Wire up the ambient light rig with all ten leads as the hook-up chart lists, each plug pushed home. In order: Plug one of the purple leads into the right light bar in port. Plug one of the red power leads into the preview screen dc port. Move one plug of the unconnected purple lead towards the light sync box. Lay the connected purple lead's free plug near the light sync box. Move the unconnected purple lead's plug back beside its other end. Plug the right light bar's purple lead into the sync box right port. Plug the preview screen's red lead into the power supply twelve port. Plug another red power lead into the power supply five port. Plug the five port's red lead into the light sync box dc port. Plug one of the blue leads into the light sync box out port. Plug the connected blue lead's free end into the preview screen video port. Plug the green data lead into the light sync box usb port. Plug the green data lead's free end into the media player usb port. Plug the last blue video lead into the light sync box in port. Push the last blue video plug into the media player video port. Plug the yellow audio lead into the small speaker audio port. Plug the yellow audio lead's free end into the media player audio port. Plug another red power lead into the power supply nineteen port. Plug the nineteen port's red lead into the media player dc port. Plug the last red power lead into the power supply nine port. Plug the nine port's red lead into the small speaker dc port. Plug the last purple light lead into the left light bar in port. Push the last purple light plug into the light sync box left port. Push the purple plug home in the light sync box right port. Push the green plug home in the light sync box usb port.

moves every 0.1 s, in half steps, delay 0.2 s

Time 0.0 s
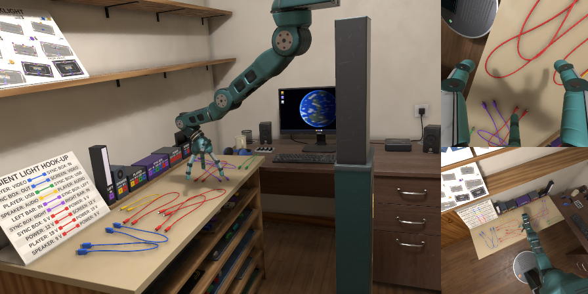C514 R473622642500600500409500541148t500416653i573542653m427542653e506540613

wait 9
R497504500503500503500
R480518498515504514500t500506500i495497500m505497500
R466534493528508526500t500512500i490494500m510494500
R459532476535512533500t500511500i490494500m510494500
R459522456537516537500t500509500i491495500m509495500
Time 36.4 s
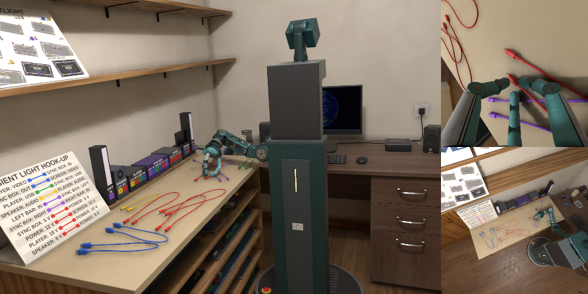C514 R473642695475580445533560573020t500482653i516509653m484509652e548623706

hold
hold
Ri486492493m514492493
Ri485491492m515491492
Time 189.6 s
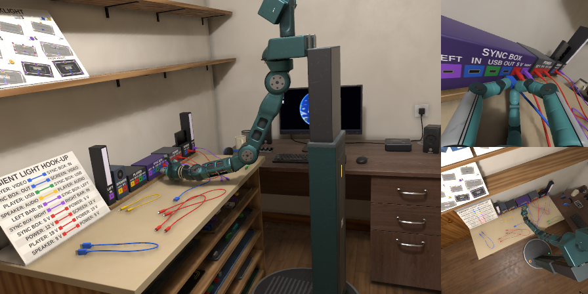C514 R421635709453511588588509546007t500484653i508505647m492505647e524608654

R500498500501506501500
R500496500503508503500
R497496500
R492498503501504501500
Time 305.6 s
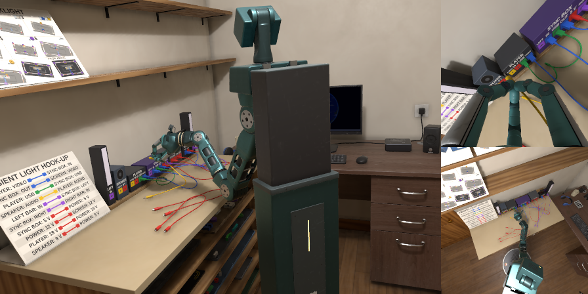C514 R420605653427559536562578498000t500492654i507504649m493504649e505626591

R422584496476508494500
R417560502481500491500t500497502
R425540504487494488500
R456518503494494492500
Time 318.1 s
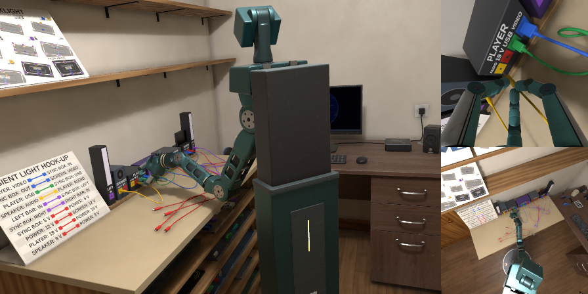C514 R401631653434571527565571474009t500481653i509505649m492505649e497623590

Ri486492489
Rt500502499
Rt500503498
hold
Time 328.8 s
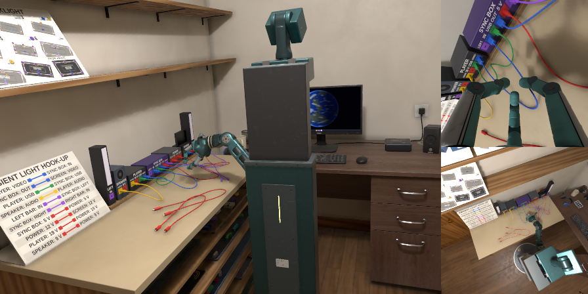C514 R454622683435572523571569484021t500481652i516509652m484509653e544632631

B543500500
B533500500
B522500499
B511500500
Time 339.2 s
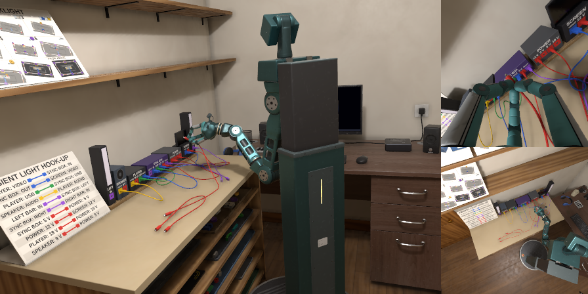C514 R456598713415537537543590511002t500489652i508504648m493504648e547634654

R510536616488518495500
R495556609484514491500
R476572597481508488500
R461582584477502487500
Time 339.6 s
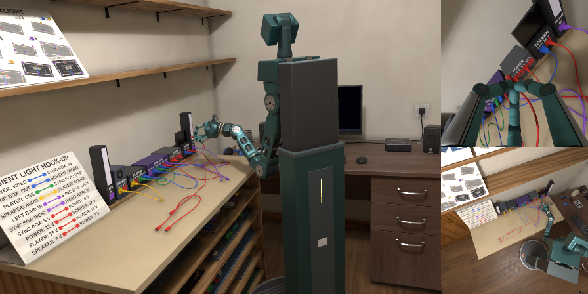C514 R460604739421541546546589499002t500489652i508504648m493504648e544631664

R445584566474498484500
R433580549472496483500
R433568534474494481500
R444552522477494484500
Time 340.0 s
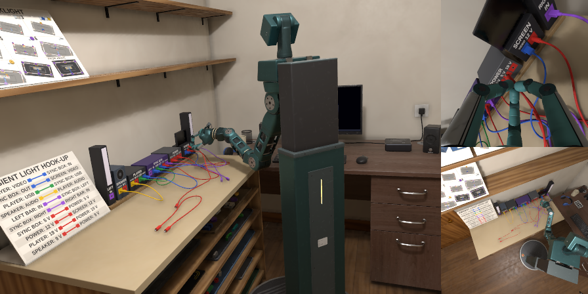C514 R451622756427556538555582483002t500489652i508504648m493504648e537625676

R465528509487496491500
hold
hold
R500500497
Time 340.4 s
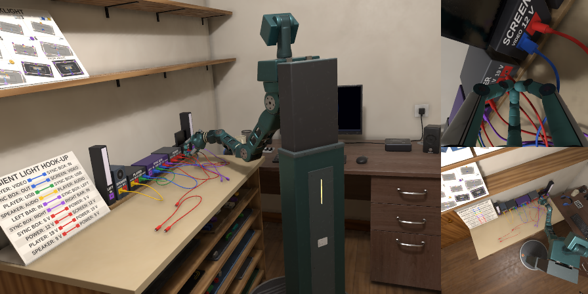C514 R441632760431567527562574475002t500489652i508504648m493504648e529615686

hold
hold
hold
R500502506501498490500
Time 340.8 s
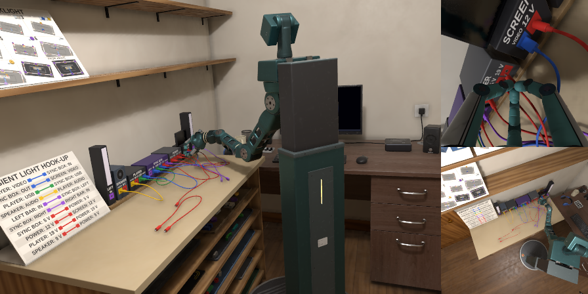C514 R441631760431567527562574475002t500489652i508504648m493504648e529615686

R500504511499494483500
R500502508499494486500
R502502504500498494500
hold
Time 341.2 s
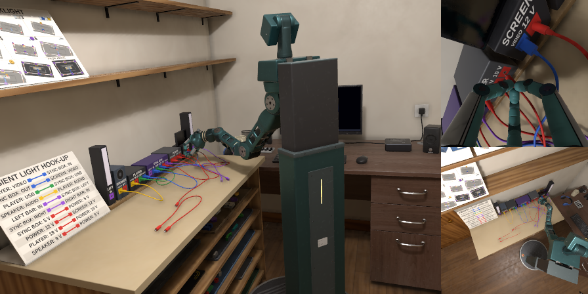C514 R441632761436572525569569477002t500489652i508504648m493504648e527613688

hold
hold
R499498501
R496498502501498499500
R493498502
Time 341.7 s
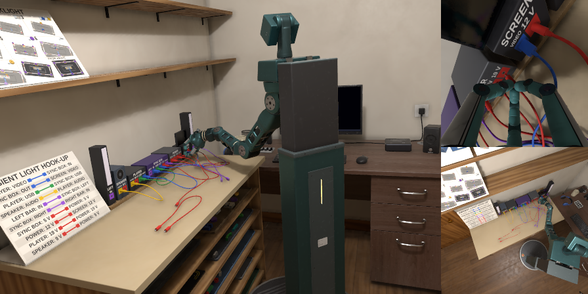C514 R441632762437573525569568477002t500489652i508504648m493504648e527612689

R493500502
R492500503
R490500505
R490500505t500501501
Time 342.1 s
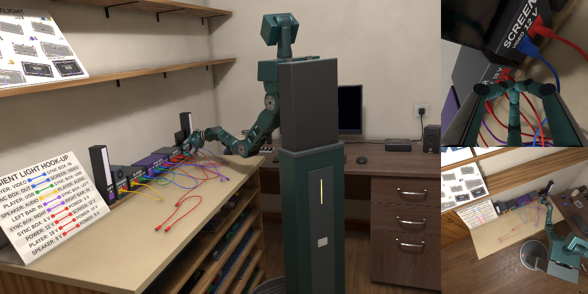C514 R440632762437573525570568478002t500489652i508504648m493504648e526611690

R487498505t500501502
R485498505
R482500505
R482502505
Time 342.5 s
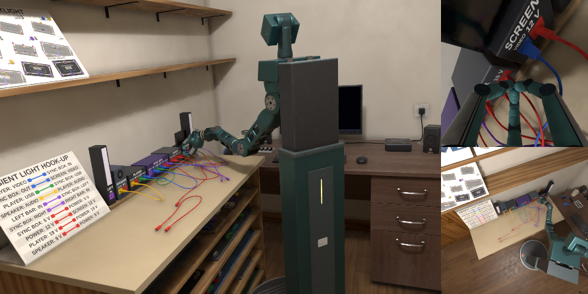C514 R439632763437573525570568478002t500490653i508504648m493504648e525610691

R482504505
R485504505
R480504506
R479504508
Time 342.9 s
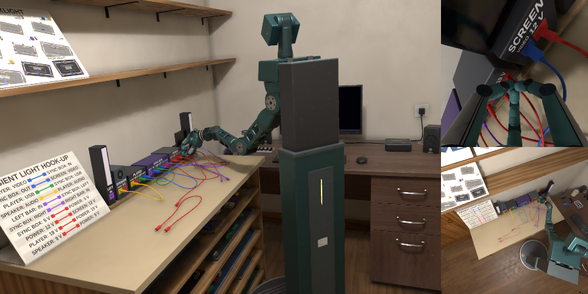C514 R438632763437573525570568478002t500491653i508505648m493504649e524608691

R494506503500500500500
R496504502
hold
hold
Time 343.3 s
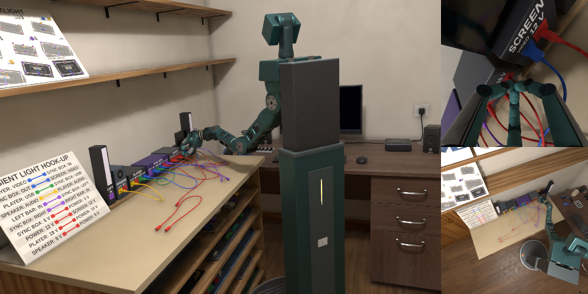C514 R438632763437573525570568478002t500491653i508504648m492505649e524608691

hold
hold
R493504502501500501500t500493499i507504505m493504504
R496502502t500489498i510506505m490506505
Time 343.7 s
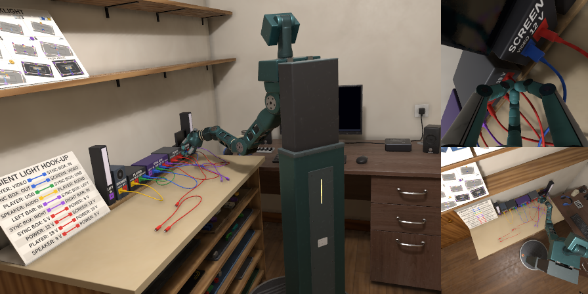C514 R438632763437573525570568478002t500491653i508504648m492505649e524609691

R504492498t500488498i512507505m488507505
R517478491501500501500t500495500i506504502
R539450476513502509500t500500501i501500500
R555426458528502517500m501499499
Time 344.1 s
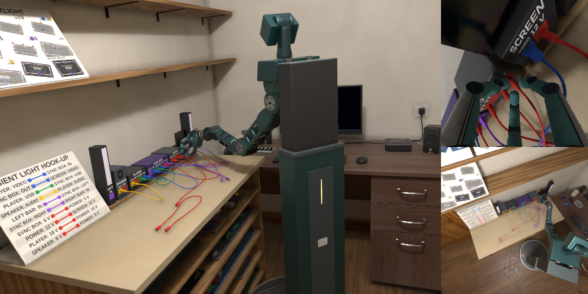C514 R438631763436573526570568478023t500480651i517510653m483510653e524609691

R555432428529496519500t500502500m503498499
R543448401525486515500
R529466383519476506500
R522476376514472502500
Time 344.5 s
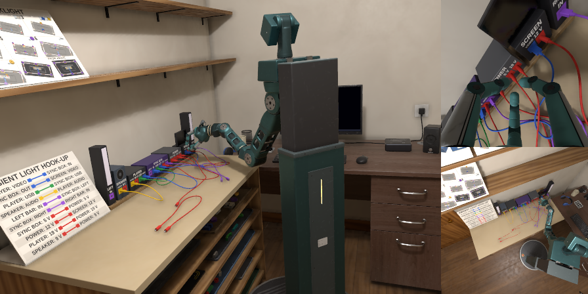C514 R449617752429560536562578492022t500481652i517510653m483510653e533621681

R517486372511468497500
R513494371511462494500
R506502370510458493500
R502508368509454490500
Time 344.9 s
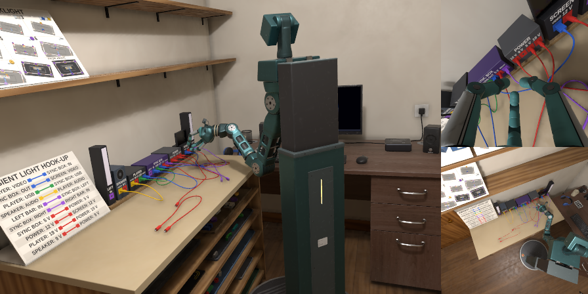C514 R453612725422556527561578514021t500482652i517510653m484509653e540629668

R496512369509450487500
R493516369508448486500
R489518370508444486500
R485520375506442484500
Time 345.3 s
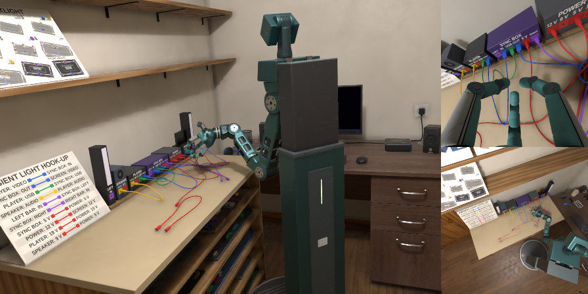C514 R453614696421561505558571540021t500482652i517510653m484509653e543632661

R482524378505440483500
R479530378503438481500
R481536379501438479500
R481538382498440476500
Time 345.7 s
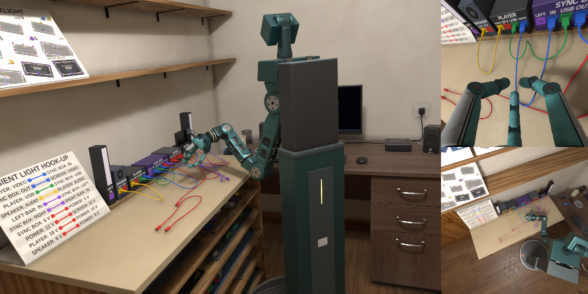C514 R451619668433570477543562565021t500482652i517510653m484509653e538631660

R480542383492446473500
R480546383489452471500
R482546393487462469500
R482542407488470472500
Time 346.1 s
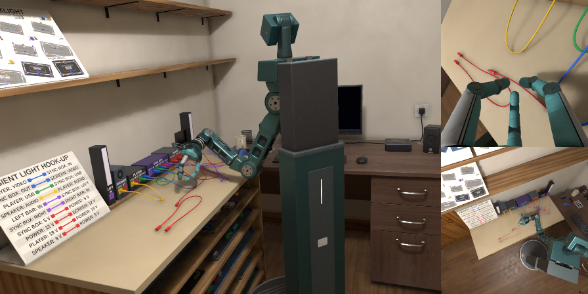C514 R447628642462579452524558577021t500482652i517510653m484509653e526627658

R489526441492484482500
hold
R500498500500500500500
hold
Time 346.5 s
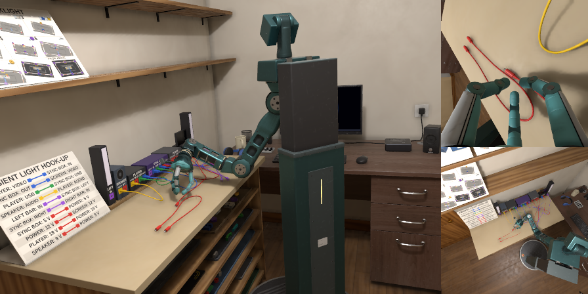C514 R445636625485580442520560578021t500482652i517510653m484509653e516623654

R499502499
R492514485499496501500
R486528471499490501500
R485532472500490500500
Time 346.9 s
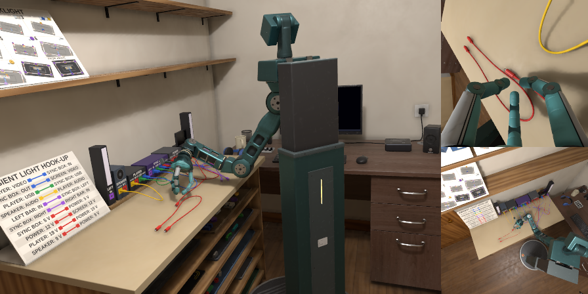C514 R445636625485580442520560578021t500482652i517510653m484509653e516623654

R489532482500492500500
R497524492
R501514499
hold
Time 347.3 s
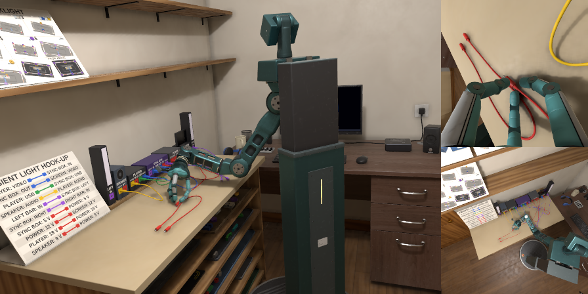C514 R442642620489580441514560578021t500482652i517510653m484509652e514622652

hold
hold
R497508497i499500500m497501502
hold
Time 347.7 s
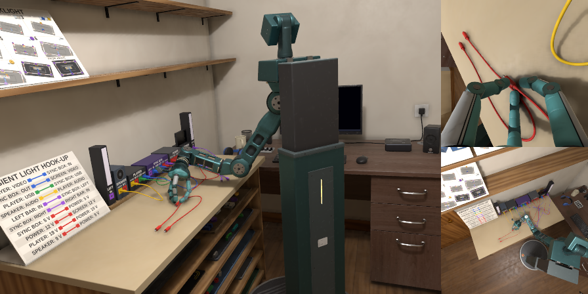C514 R443643620489580441514561578019t500482652i516509653m486508651e514622652

R498506496m497502502
hold
Rm496502502
hold
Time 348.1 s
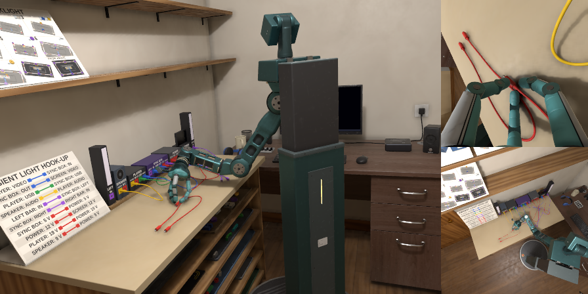C514 R443643620489580441514560578019t500482652i516509653m486508651e514622652

Ri492495500m509495499
Ri484491491m515491491
Ri484491490m515491490
Ri485491489m515491489
R500500500i485491489m515492489
